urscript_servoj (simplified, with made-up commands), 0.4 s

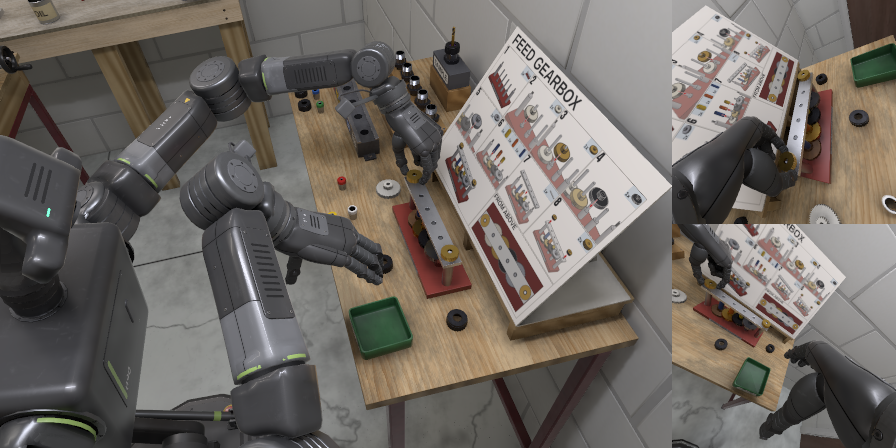R joints 118 15 -68 106 -103 111 -94, 437 10 210, 0 0 -100, 100 0 0, 96, tips 15 -12 123, 21 106 124, 4 106 125, -13 107 122, -28 104 102. L joints 116 48 -97 69 117 -67 -32, 625 278 110, 0 0 -100, -63 78 0, 15, tips 15 -25 125, 16 -67 126, 6 -43 74, -10 -40 66, -21 -40 60. Torso joints 179. Base. Camera 440 -418 782, 2 67 -74, 98 -14 -10
right: servoj([2.0608, 0.2553, -1.1817, 1.8587, -1.8027, 1.9403, -1.6442])
right: rq_move(0)
right: set_thumb([0.015, -0.012, 0.123])
right: set_index([0.021, 0.106, 0.124])
right: set_middle([0.004, 0.106, 0.125])
right: set_ring([-0.013, 0.107, 0.122])
right: set_little([-0.028, 0.104, 0.102])
left: servoj([2.0319, 0.8399, -1.6886, 1.2021, 2.0454, -1.1777, -0.5644])
left: rq_move(215)
left: set_thumb([0.015, -0.025, 0.125])
left: set_index([0.016, -0.067, 0.126])
left: set_middle([0.006, -0.043, 0.074])
left: set_ring([-0.010, -0.040, 0.066])
left: set_little([-0.021, -0.040, 0.060])
set_torso([0.179])
set_base([0.000, 0.000, 0.0000])

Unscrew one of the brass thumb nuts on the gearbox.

right: servoj([2.0603, 0.2553, -1.1825, 1.8576, -1.8036, 1.9395, -1.6453])
left: servoj([2.2037, 0.8773, -1.9102, 1.4693, 1.6782, -1.0075, 0.3022])
left: rq_move(255)
left: set_thumb([0.016, -0.039, 0.121])
left: set_index([0.017, -0.055, 0.122])
left: set_middle([0.006, -0.043, 0.071])
left: set_ring([-0.010, -0.040, 0.063])
left: set_little([-0.021, -0.040, 0.057])
